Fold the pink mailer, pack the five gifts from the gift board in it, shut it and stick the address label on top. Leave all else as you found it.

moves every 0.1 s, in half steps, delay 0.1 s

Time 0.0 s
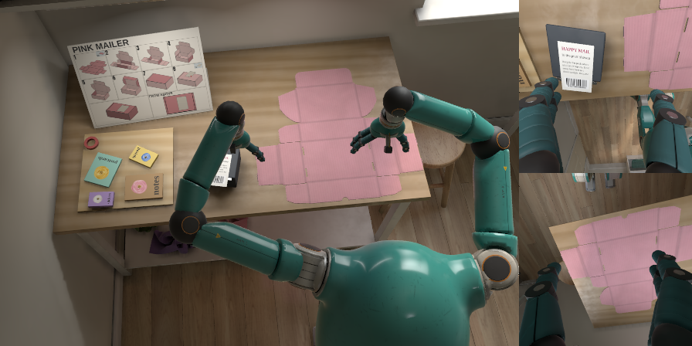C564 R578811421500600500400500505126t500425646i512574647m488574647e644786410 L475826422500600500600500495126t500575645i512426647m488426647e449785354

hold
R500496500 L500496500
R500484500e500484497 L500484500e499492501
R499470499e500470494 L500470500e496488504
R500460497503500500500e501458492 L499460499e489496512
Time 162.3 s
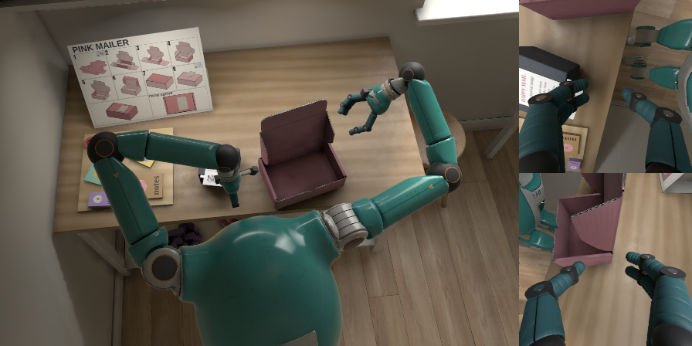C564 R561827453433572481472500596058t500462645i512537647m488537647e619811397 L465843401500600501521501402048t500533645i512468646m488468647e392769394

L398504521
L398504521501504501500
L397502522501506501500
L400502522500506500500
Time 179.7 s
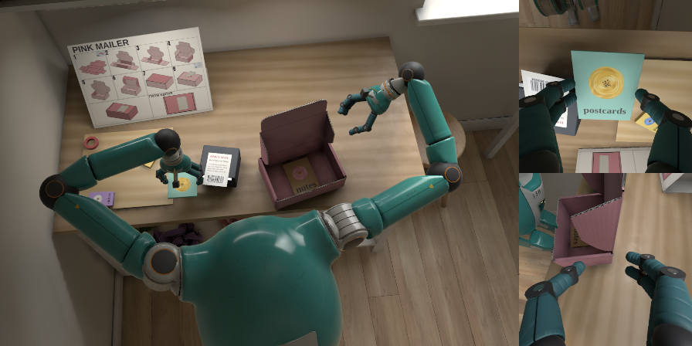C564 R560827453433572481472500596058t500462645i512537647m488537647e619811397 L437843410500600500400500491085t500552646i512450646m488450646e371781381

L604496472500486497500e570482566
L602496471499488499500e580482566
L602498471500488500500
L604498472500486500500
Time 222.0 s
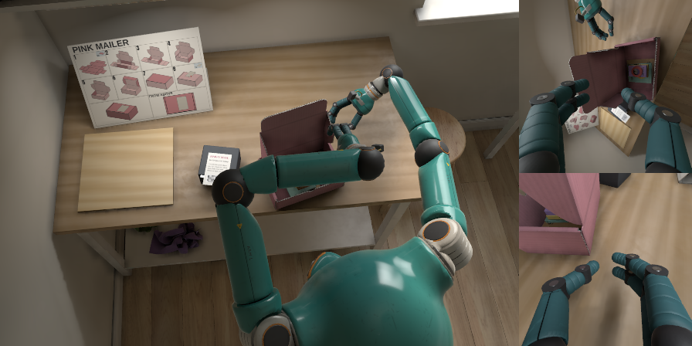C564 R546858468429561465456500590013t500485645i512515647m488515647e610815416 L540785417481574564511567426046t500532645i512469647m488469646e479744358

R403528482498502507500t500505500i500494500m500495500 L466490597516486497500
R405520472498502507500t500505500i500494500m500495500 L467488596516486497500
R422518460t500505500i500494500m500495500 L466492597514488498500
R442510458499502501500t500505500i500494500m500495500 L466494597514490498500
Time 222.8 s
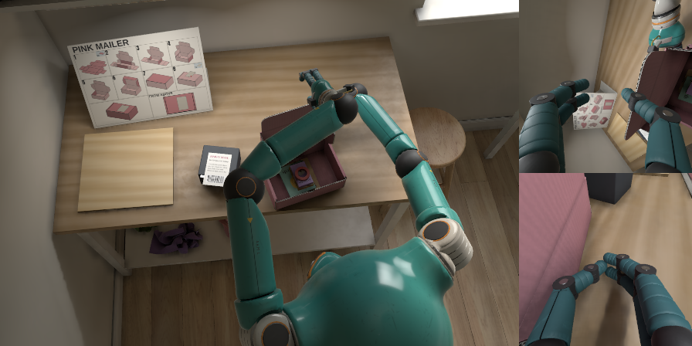C564 R525862458426558465457500590000t500496644i512503646m488504645e603824413 L525786457473565571522576439046t500532645i512469647m488469646e486754364

Rt500528480i500476485m500476486 L491532529
Ri500477486m500478487 L499512508
Rt500524483i500479488m500480488
Rt500521485
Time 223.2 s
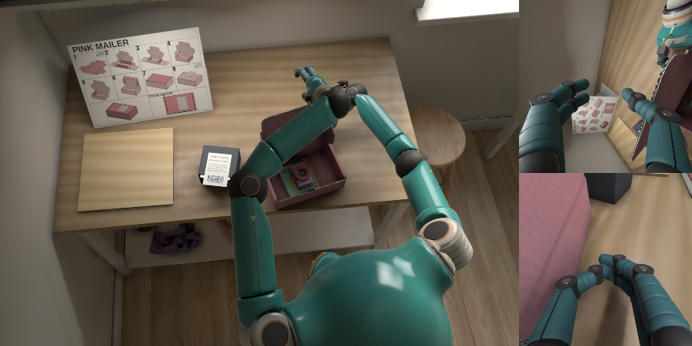C564 R525862458426558465457500590000t500502641i512499643m488499643e603824412 L524789460473564571522576439046t500532645i512469647m488469646e487757365

hold
hold
R499500499
R497500497 L499500501
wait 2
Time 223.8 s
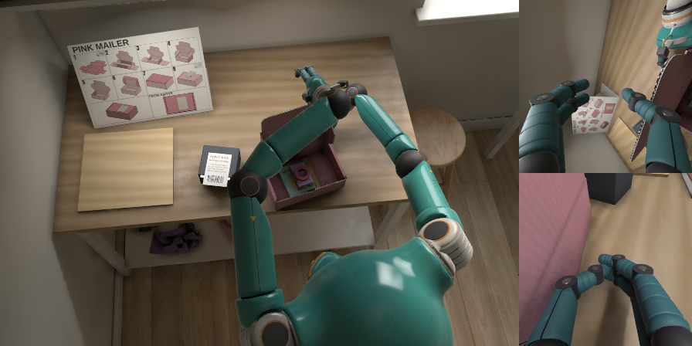C564 R525862458426558465457500590000t500502641i512498644m488499643e603824412 L524789460473564572522576439046t500532645i512469647m488469646e487757365

hold
L505508488500502500500
L509516474503504500500
L516520451510502502500t500496499i500504499m500503499
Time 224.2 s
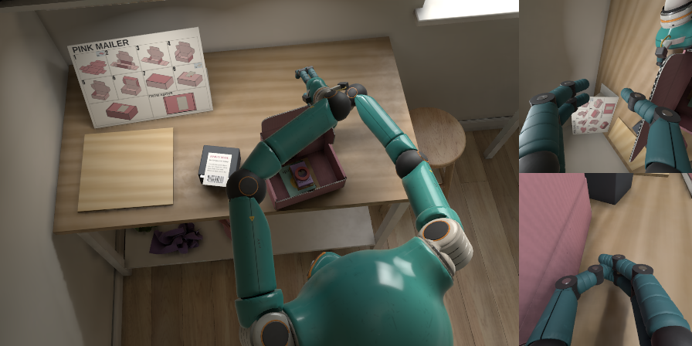C564 R525862458426558465457500590000t500502641i512498644m488499643e603824412 L525789457474564573521577440043t500529645i512469647m488469646e485757365

L522524432517500507500t500494499i500508499m500507499e471490491
L526532424525500510500t500505501i500501500m500502500
R500500503 L527540422530500513500t500511503
L526554424526500511500t500516504m500498501
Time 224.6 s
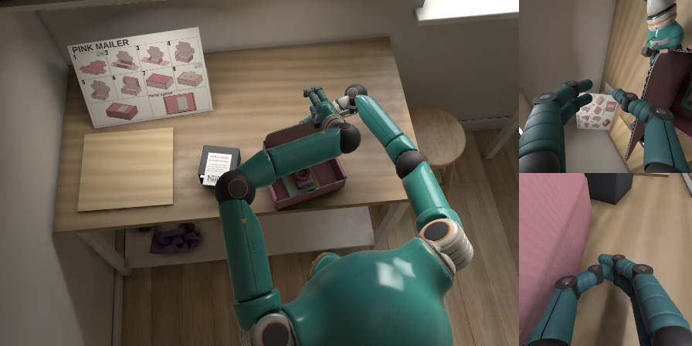C564 R525862457426558465457500590000t500502641i512498644m488499643e603824412 L531792441471548583516588454029t500519643i512472646m488472646e480755363

L524566428521500508500t500518504e514518509
L522562435519498507500t500516502e523518511
L521554439514498506500t500513501i500498500m500498500
L517560450494500500500t500510500m500498500
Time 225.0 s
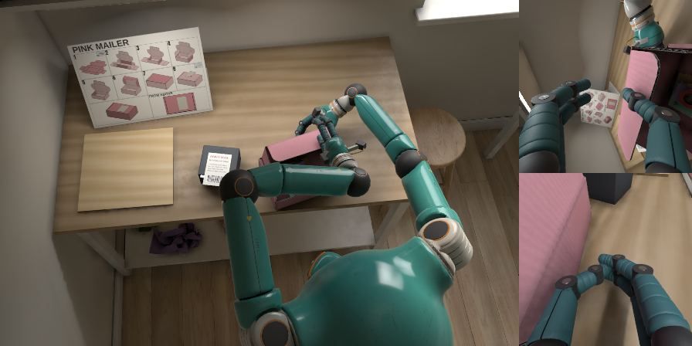C564 R525862458426558465457500590000t500502641i512498644m488499643e603824412 L536804426469536588512593466047t500535646i512471646m488471647e484759365

L510566467476500492500t500510500i500495500m500494500
L505568482468500488500i500495500e491528505
L502566493468500491500t500511499i500494500m500494500
L501562499471500491500t500511499i500494500m500494500
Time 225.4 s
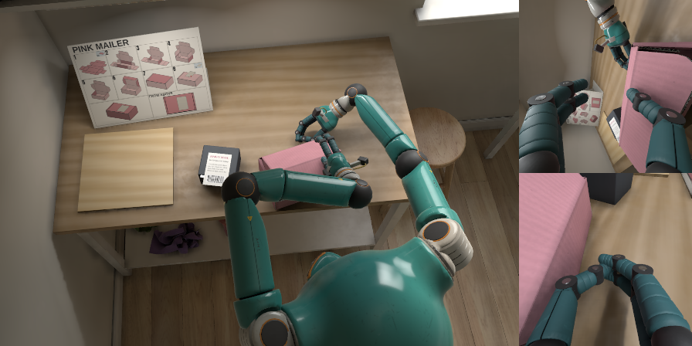C564 R525862458426558465457500590000t500502641i512498644m488499643e603824412 L538819421473558577519582445061t500543645i512465646m488465647e482765367

L501560499474500491500t500508499
L499552501476500492500
L498544504483500493500t500501500
L497526505492500497500t500497500
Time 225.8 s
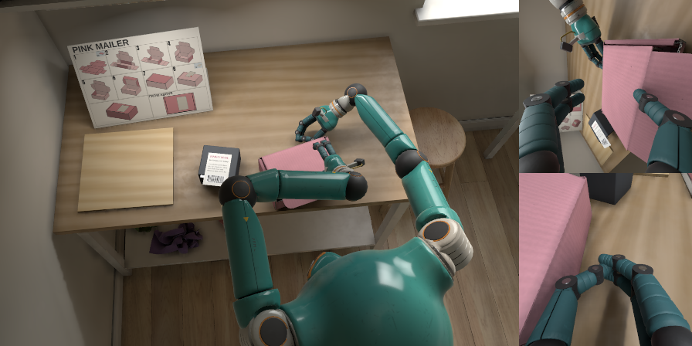C564 R525862458426558465457500590000t500502641i512498644m488499643e603824412 L538829420476570567523571434072t500551645i512462646m488461647e480772367

L498510504t500494501
Lt500492501
Lt500490501
Lt500489501
Lt500489500
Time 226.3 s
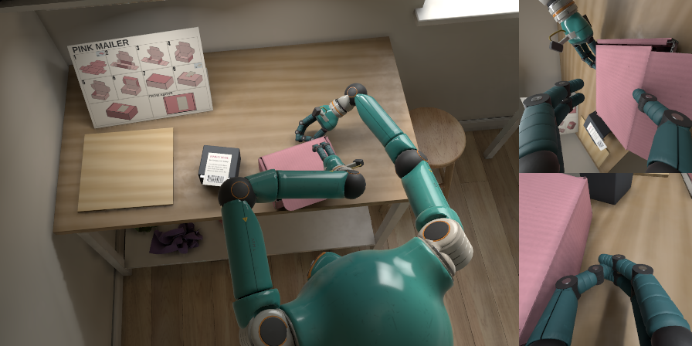C564 R525862458426558465457500590000t500502641i512498644m488500643e602823413 L538830420477572566523570432068t500547645i512462646m488461647e480773368

Lt500488500
R500502497500500500500 Lt500488500
L497498508t500493500i500495500m500495500
L495480512499498499500t500500501i500490500m500491500
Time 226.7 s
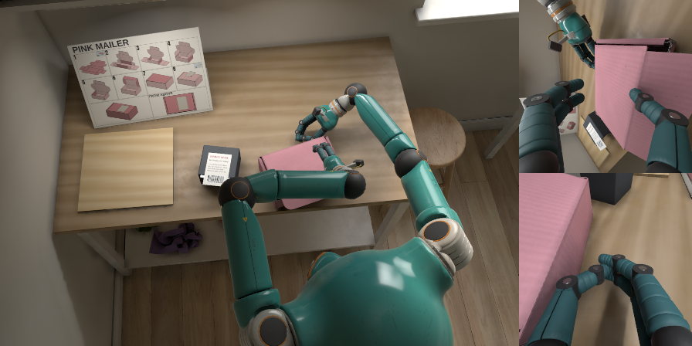C564 R525862458426557465457500590000t500503641i512498644m488499643e602823413 L539830420477572565523569432064t500542646i512461646m488461647e480773368

L492458518493498498500t500496500i500497500m500497500e493472495
L490444528492500497500t500506500i500491500m500492500e491466492
L487438536490500495500t500502500i500499500m500498500e491468492
R499500499 L485434540488500495500t500513500i500491500m500490500
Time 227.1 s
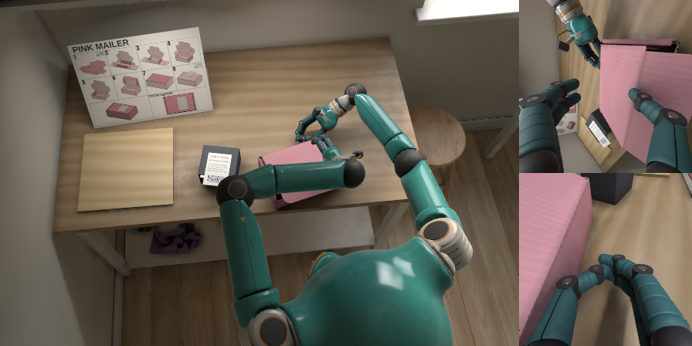C564 R525862458426557464457500590000t500502641i512498643m488499643e602824413 L537821424478577560525564428074t500544646i512453647m488454647e478767366

R500502500 L487434536485500495500t500514500i500492500m500491500
L498434513483500493500t500511499i500492500
L507444481482500495500
L508464476489500497500t500501500
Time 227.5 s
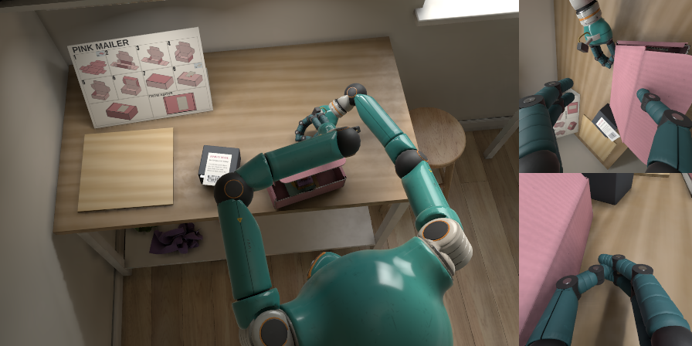C564 R525862458426558465457500590000t500502641i512498643m488499643e603824413 L535808428482585550528553420095t500557646i512445647m488445647e479761365

L503486489496500498500
hold
hold
L503512492
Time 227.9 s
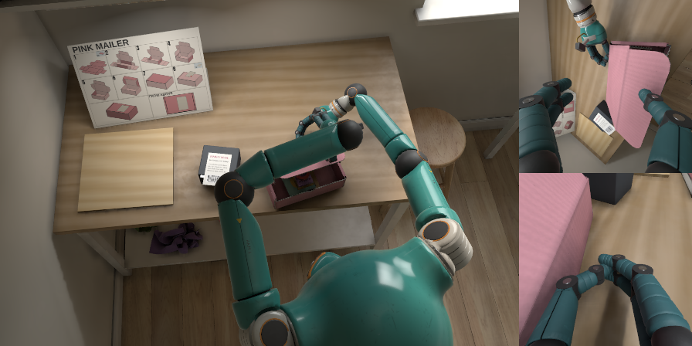C564 R525862458426558465457500590000t500502641i512498643m488499643e603824412 L536804426483587547529550418096t500558646i512444647m488444647e479760365

L510524481500502500500
L512542471
L513558464e496520504
L510564467
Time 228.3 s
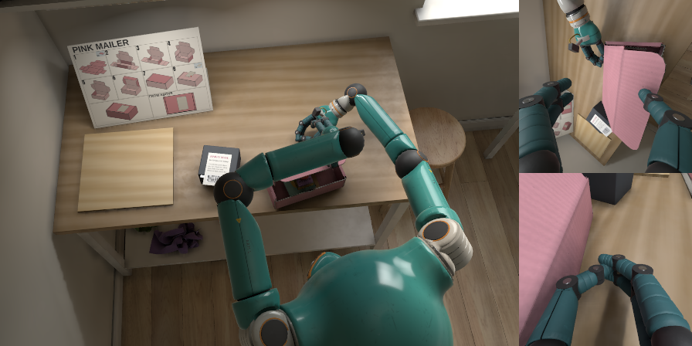C564 R525862458426558465457500590000t500502641i512498643m488499643e603824412 L538811421484587547528550418096t500557646i512444647m488444647e478764365

L509560474499500499500
L507560478497500500500t500499499
L507560481497500500500
L505570488496500498500
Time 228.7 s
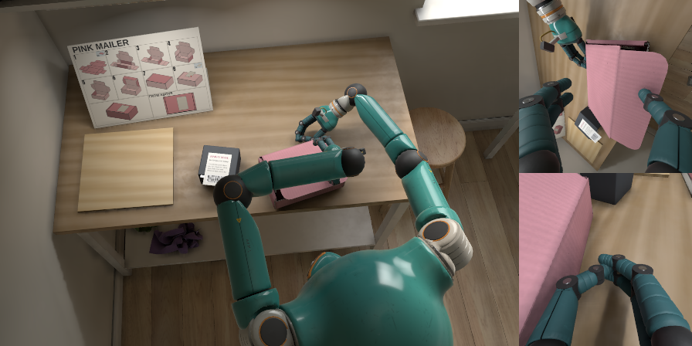C564 R525862458426558465457500590000t500502641i512498643m488499643e603824412 L540825415484587546528549417096t500557645i512444647m488444647e478771367

L502578493496500498500e501540504
L499570501
L495552510
L495530512t500500501
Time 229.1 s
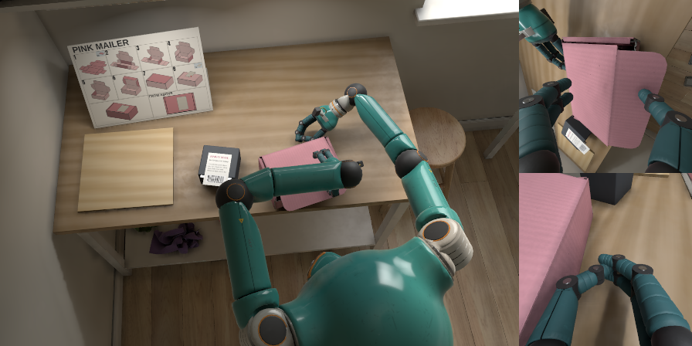C564 R525862458426557465457500590000t500502641i512498643m488499643e602824412 L540840414485588544529547416096t500557645i512444647m488444647e478779368

L495510515
hold
hold
Lt500498501
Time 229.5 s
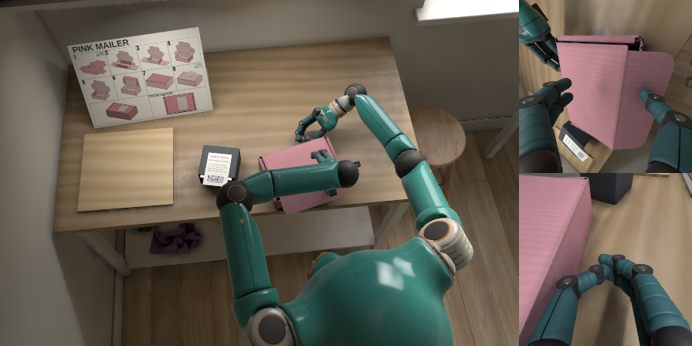C564 R525862458426558465457500590000t500502641i512498643m488499643e602824412 L540842416485588544528547416098t500559646i512444647m488444647e478780368

Lt500497500
L500500503500500500500t500502500i500495500m500495500
L498500504497500500500t500506500i500492500m500492500
L498502507496500498500t500504500i500496500m500496500
L498504507495500497500t500512500i500491500m500491500
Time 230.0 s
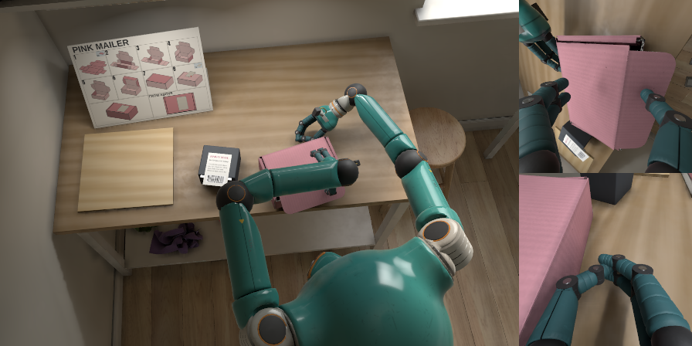C564 R525862458426558465457500590000t500502641i512498643m488499643e602824412 L539842417485590542529545415107t500563646i512438647m488438647e478780368

L497504505493500498500t500506500i500497500m500497500
L497506508493500498500t500514498i500490500m500490500
L497510508492500497500t500507498i500498500m500498500
L497514511492500497500t500510497i500490498m500491498
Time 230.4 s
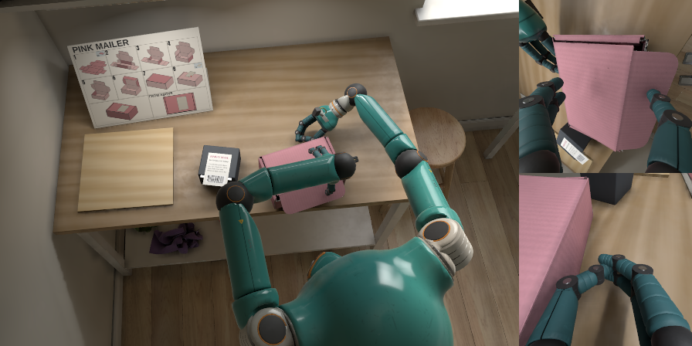C564 R525862458426558465457500590000t500502641i512498643m488499643e602824412 L539843418487592537530539413126t500574645i512430647m488429647e478781368

L497514511492500497500t500513492i500485493m500485493
L500518500t500514491i500485492m500485492
L503520489497500500500i500490494m500490494
L505518485t500504497
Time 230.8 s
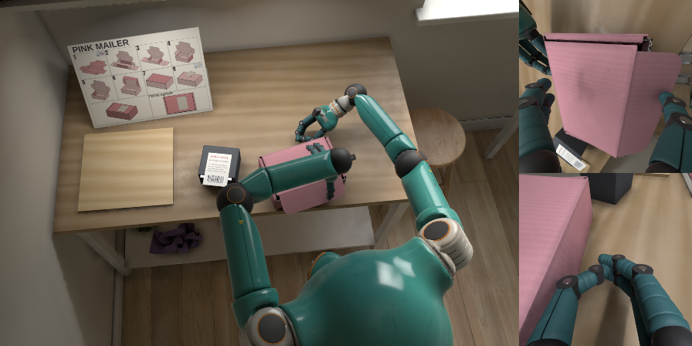C564 R525862458426558465457500590000t500502641i512498643m488499643e602824412 L539847418489594533530534411126t500588636i512416640m488416640e478783368

L503520489t500499501
L500522500t500496503
L498520510t500494504
L495516515t500493504
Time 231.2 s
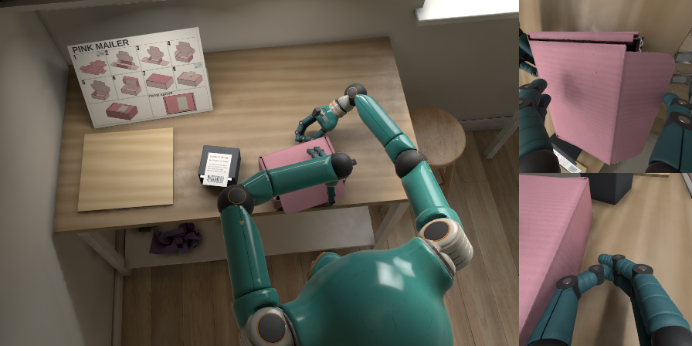C564 R525862458426558465457500590000t500502641i512498643m488499643e602824412 L539851418489594532530534411126t500588637i512414639m488414639e479786368

L495512515t500493504
L497508511
Lt500493504
hold
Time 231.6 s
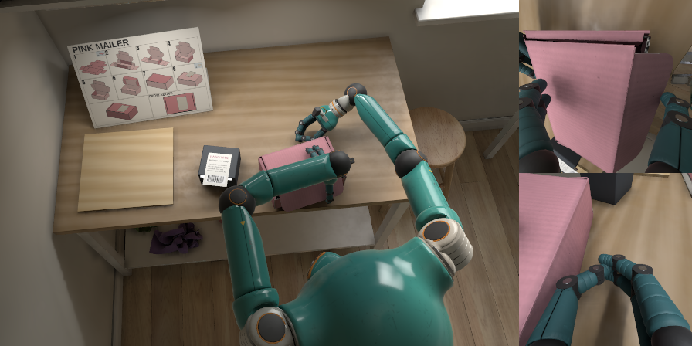C564 R525862458426558465457500590000t500503641i512498643m488499643e602824412 L539853419489594532530534411126t500586638i512414639m488414639e479787368

hold
Lt500494504
hold
L498504504504500502500
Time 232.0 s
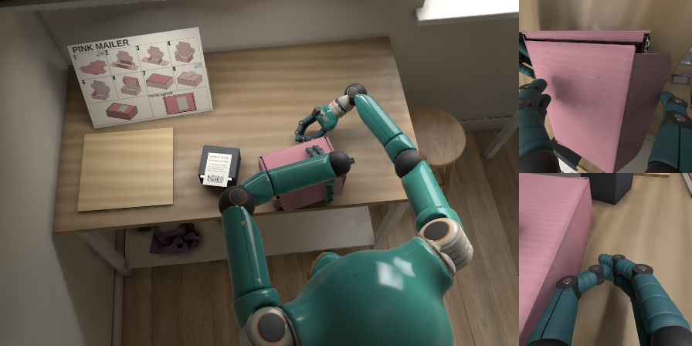C564 R525862458426557465457500590000t500503641i512498643m488499643e602824412 L539853419489594532530534411126t500585639i512414639m488414639e479787368

L495512507510500502500e499498501
L495504510507500502500t500497502i500501501m500501501
L495478512496500498500t500495503i500504502m500503502
L495458515488500495500t500493503i500505502m500505502
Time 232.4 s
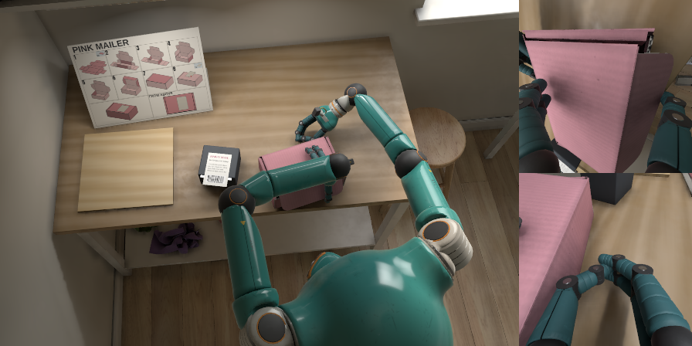C564 R525862458426558465457500590000t500503641i512498643m488499643e602824413 L538852421489594532530534411126t500586639i512415640m488415640e479786368

L495458515482500495500t500490505i500506503m500506503
L495464515482500495500t500490505i500505503
L495472515485500495500t500491504i500504502m500504502
L493480517490498495500t500491504i500504502m500504502
